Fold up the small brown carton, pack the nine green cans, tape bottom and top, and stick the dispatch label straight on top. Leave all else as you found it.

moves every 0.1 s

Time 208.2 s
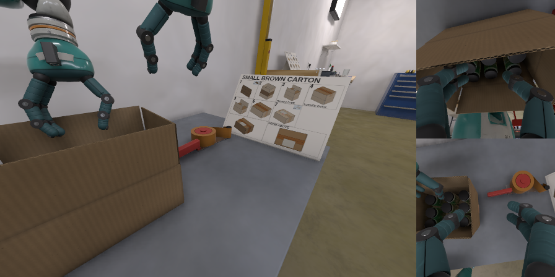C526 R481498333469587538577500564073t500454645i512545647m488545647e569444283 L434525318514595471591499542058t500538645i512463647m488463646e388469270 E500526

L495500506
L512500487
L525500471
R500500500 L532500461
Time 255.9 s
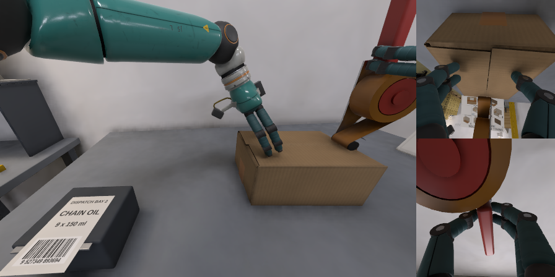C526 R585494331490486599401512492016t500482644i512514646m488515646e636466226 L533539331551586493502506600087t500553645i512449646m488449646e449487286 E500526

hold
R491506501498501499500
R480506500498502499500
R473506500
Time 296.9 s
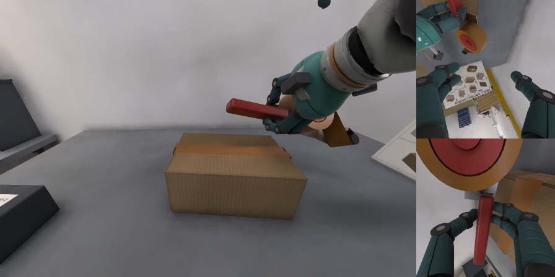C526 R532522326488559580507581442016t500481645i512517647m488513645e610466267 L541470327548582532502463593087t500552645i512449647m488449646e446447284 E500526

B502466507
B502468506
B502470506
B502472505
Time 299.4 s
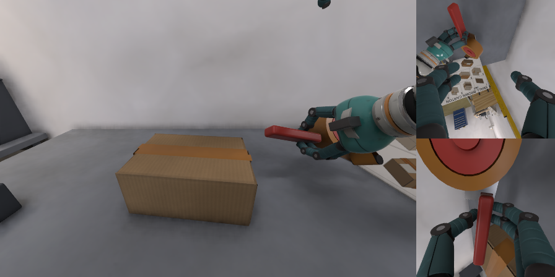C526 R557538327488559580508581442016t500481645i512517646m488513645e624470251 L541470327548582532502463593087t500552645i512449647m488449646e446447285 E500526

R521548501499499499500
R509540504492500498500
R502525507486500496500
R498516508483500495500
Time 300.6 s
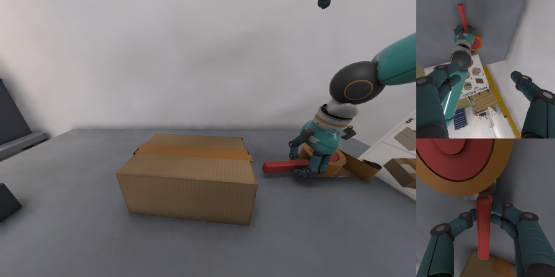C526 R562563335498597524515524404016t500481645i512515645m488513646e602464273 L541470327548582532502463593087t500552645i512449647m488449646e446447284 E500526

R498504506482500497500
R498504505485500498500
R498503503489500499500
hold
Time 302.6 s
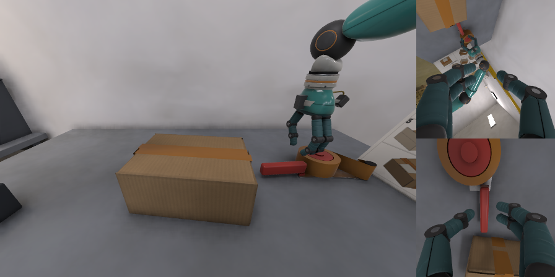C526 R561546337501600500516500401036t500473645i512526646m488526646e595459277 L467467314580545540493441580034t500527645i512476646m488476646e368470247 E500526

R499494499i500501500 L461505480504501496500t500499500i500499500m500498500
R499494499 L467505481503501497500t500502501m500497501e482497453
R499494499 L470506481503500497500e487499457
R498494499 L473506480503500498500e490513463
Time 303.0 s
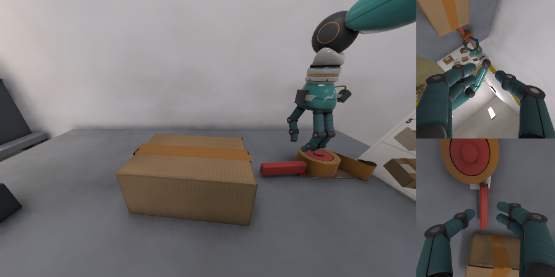C526 R561543336501600500516500401037t500472645i512526646m488526646e595458276 L452469305582538542491436577032t500525645i512476646m488476646e359470225 E500526

R498496498 L474508479503500498500e493526467
R498495498 L473508477503500498500e496533468
R498494498 L470511471503499499500e499541462
R497493497 L466514464503499500500e503548456
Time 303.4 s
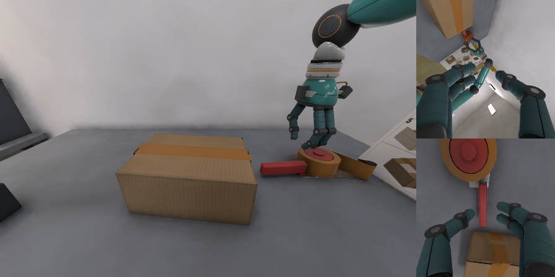C526 R560541335501600499516499401037t500472645i512527646m488526646e596456276 L440473294583534544489433573033t500526645i512475646m488475646e357484210 E500526

R495492496 L463516458503498501500
R495495495 L463520454502497501500
R495492496 L465521451502496502500
R494493495 L467523450502495503500
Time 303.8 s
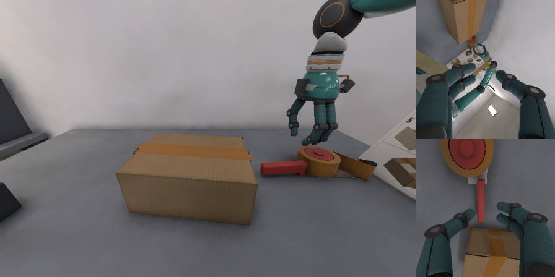C526 R558537334501600500516500401037t500472645i512527646m488526646e596454275 L424480275580534550486429569034t500526645i512475646m488475646e363504186 E500526

R494494494 L469524449501495504500
R494494495 L470524449500494505500
R494494495 L470525449500494506500
R494494495 L470526449499493506500
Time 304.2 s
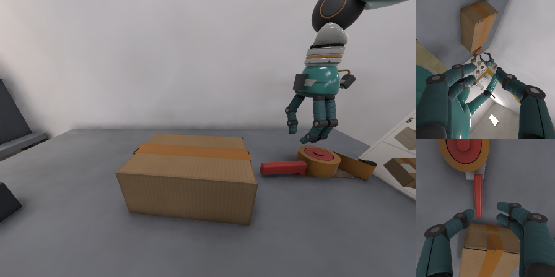C526 R555535331501600500516499401037t500472645i512527646m488526646e597452275 L410490253572538558486427566034t500526645i512475646m488475646e379515161 E500526

R494494495 L470527450499492506500
R494493495 L470527451498492507500
R494493495 L470527451498491507500
R494493495 L469528451498490507500
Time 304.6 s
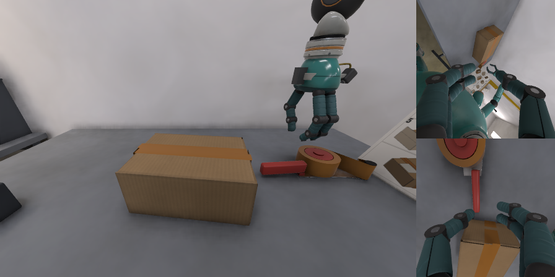C526 R552532329501600500516500401037t500472645i512527646m488526646e597450274 L399500234561545565485426565034t500526645i512475646m488475646e399519144 E500526

R494494495 L468529452497489508500
R495493496 L468529453496489508500e535496479
R495493496 L467529454496488509500e532494482
R494492495 L465529455496487509500
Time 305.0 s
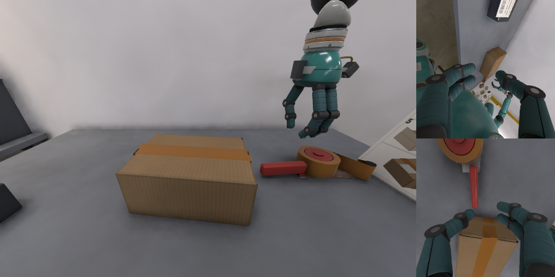C526 R550529327500600500516500401037t500472645i512527646m488526646e596448274 L384512213543554572483426565034t500526645i512475646m488475646e415518135 E500526

R495495495 L464529456496486509500
R495492496 L464528457496486509500
R495492496 L463528458495486509500
R495492496e498492499 L462528459494485510500
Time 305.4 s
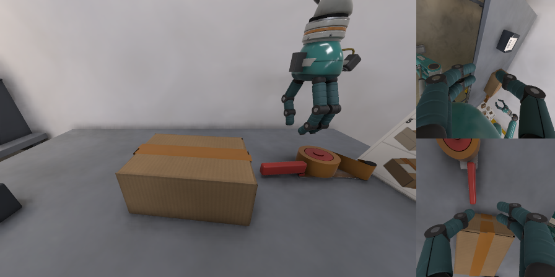C526 R547526325501600500516500401037t500472645i512527646m488526646e596447273 L365526192517563576479427565034t500526645i512475646m488475646e423518133 E500526

R495492496 L461528460494484510500
R495492496 L461529461495484510500
R495491496 L460529462495483510500
R495492496 L460528463494483509500e500508506
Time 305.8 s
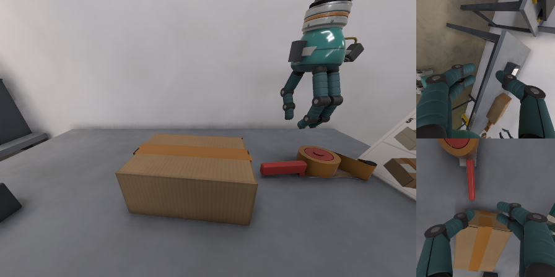C526 R545522323500600500516500401037t500472645i512527646m488526646e596443273 L347538175489569572475428565034t500526645i512475646m488475646e425519133 E500526

R496494497 L465525469495485508500
R497495498 L472520477496488506500
R498497498 L483512486497492504500
L493505496
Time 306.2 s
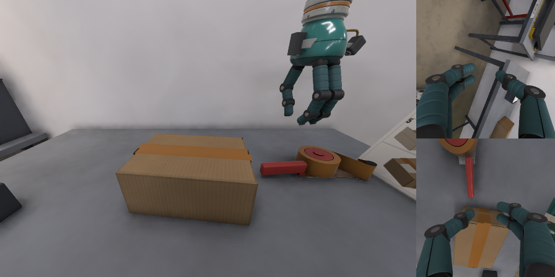C526 R544520322500600500516500401037t500472645i512527646m488526646e596442273 L335546163471571565470429564034t500526645i512475646m488475646e424521135 E500526

hold
L500501501
hold
B501498495
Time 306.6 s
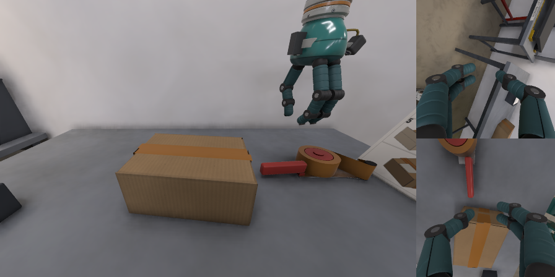C526 R544520322500600500516499401037t500472645i512527646m488526646e596442272 L334546163470571564470429564034t500526645i512475646m488475646e424521135 E500526

B505493484
R501500501 B509487469
B513481455
B517477444
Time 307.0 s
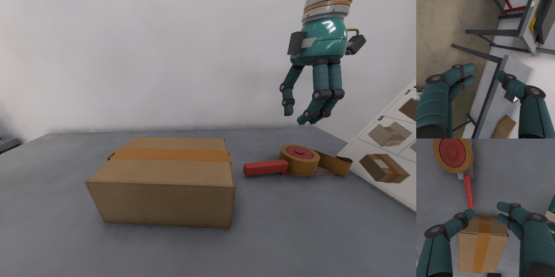C526 R544520322501600500516500401037t500472645i512527646m488526646e596442273 L334546163470571564470429564034t500526645i512475646m488475646e425521135 E500526

B519473436
B520470431
B520469428
B520470429
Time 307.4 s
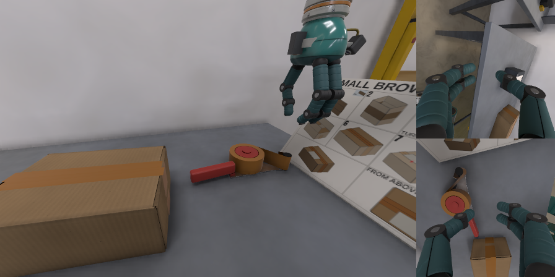C526 R544520322500600500516500401037t500472645i512527646m488526646e596442272 L334546163470571564470429564034t500526645i512475646m488475646e424521135 E500526

B519471433
B517475440
B514479450
B511484462
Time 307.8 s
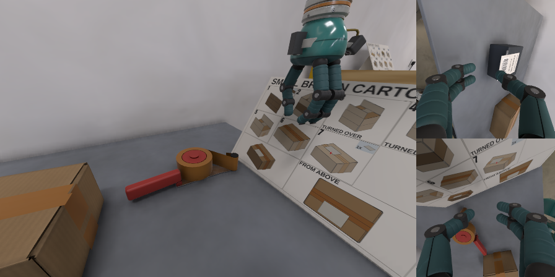C526 R544520322500600499516499401037t500472645i512527646m488526646e598442271 L334546163470571564470430564034t500526645i512475646m488475646e424521137 E500526

B507490477
B502497491
hold
hold
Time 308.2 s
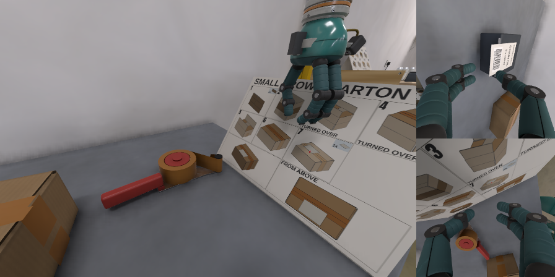C526 R544520322500600499516499401037t500472645i512527646m488526646e596442272 L334546163470571564470430564034t500526645i512475646m488475646e424521135 E500526

hold
hold
hold
hold
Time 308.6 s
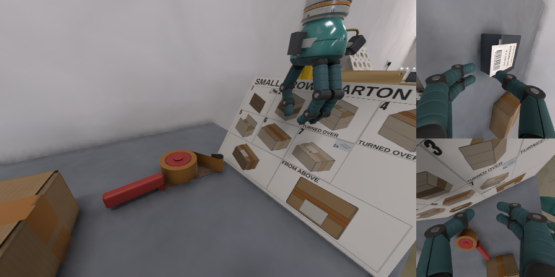C526 R544520322500600499516499401037t500472645i512527646m488526646e595442272 L334546163470571564470429564034t500526645i512475646m488475646e424521135 E500526

hold
L497503502t500498500i500501500m500501500
L494506506t500495498i500504499m500504499
L490509509t500498500i500501500m500501500
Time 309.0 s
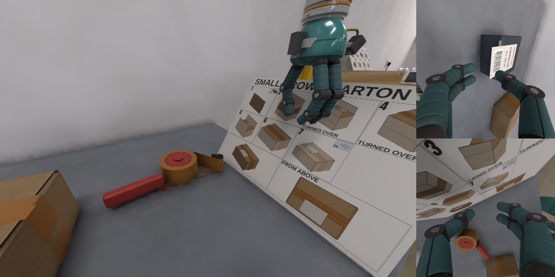C526 R544520322500600500516499401037t500472645i512527646m488526646e595442273 L333547164470571564470429564032t500525645i512476646m488475646e423522136 E500526

L488510510t500501500
L489508513
L490504517t500502501
L493501515
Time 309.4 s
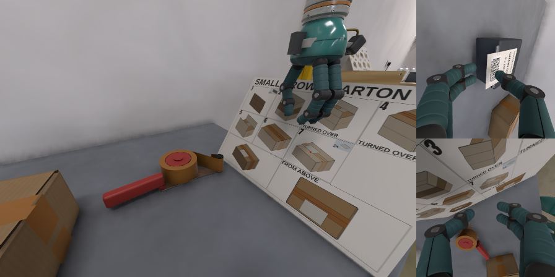C526 R544520322500600500516499401037t500472645i512527646m488526646e596442273 L328551170470571564470429564031t500525645i512477646m488477646e419523138 E500526

L495500511
L497500506
hold
hold
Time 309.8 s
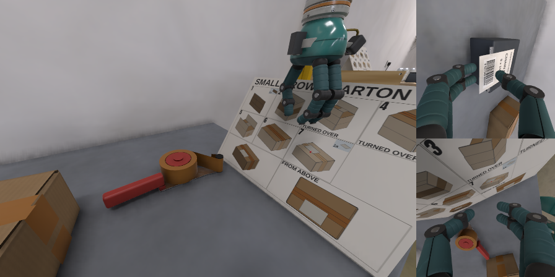C526 R544520322500600500516499401037t500472645i512527646m488526646e595442273 L327551173470571564470429564032t500525646i512477646m488477646e418524139 E500526

hold
hold
hold
L500500499
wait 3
Rt500505500i500496500m500496500 Lt500494500i500504501m500504501
hold
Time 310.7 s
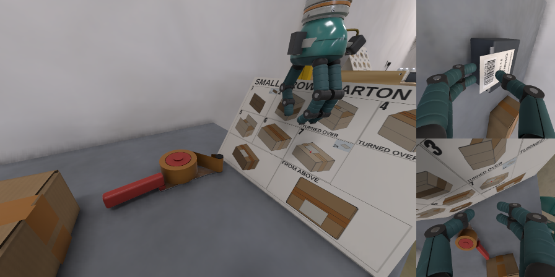C526 R544520322500600500516499401035t500473645i512526646m488526646e596442273 L327551173470571564470429564030t500524646i512477646m488477647e418524139 E500526

Lt500494500i500505500m500505500
Rt500505500i500497500m500496500 Lt500494500i500506500m500506500
Ri500497500m500496500 Lt500494500i500506500m500506500
Ri500497500 Lt500494500i500506500m500506500
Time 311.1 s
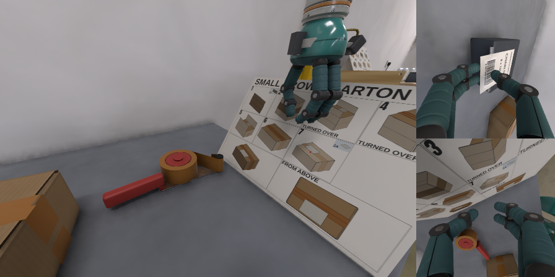C526 R544520322500600500516499401026t500479645i512522646m488521646e596442273 L327551173470571564470429564018t500517646i512483647m488482647e418524139 E500526

Ri500501501m500500501 Lt500494500i500506500m500506500
Rt500504499i500498500m500498500 Lt500494500i500506500m500506500
Rt500499500i500498500m500499500 Lt500494500i500506500m500506500
Rt500502500i500498500m500498500 Lt500494500i500506500m500506500
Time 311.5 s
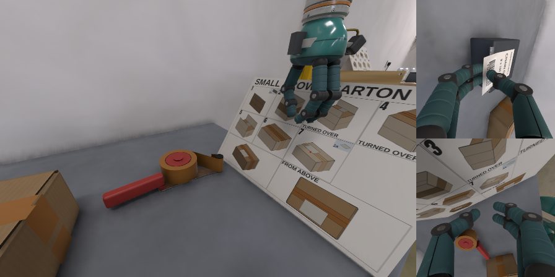C526 R544520322500600500516499401020t500482645i512520646m488519646e596442273 L327551173470571564470429564002t500509646i512490647m488490647e418524139 E500526

R497500498499504499500t500498500m500499500 L502498496t500498499i500502499m500502499
R490500495498510496500t500499500 L505494490t500491495i500506497m500508496
R483499491497518494500i500499500 L508488483t500483490i500512494m500514493
R477499488496525492500 L510480479t500479487i500516491m500516491e507491491
